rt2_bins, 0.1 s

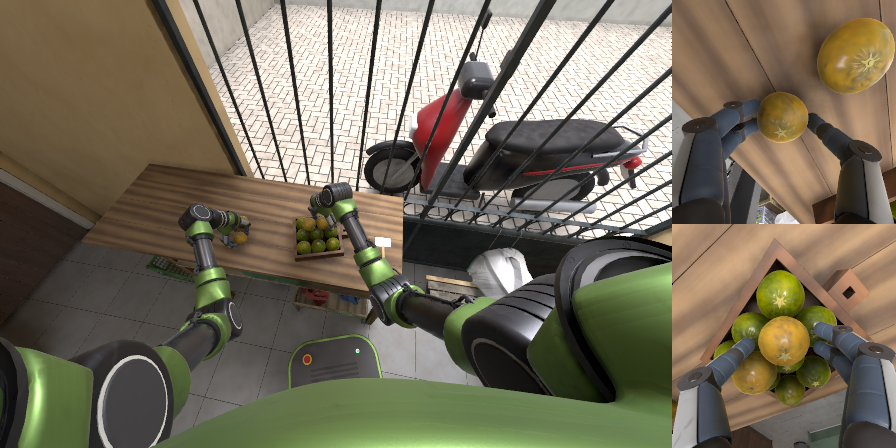R 602 -30 77, 0 0 -100, -71 -70 0, 65, tips 0 -42 145, 12 41 146, -12 41 146. L 603 318 30, 0 0 -100, 64 -77 0, 47, tips 0 31 145, 12 -32 146, -12 -32 146. Base. Camera 103 -9 845, 53 -8 -84, -15 -99 0

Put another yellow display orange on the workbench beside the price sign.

0 128 128 128 128 128 128 122 128 128 128 128 128 128 128 128 128 128 128 128 128 128 128 190 128 128 128 128 128 128 128 128 128 128 128 128
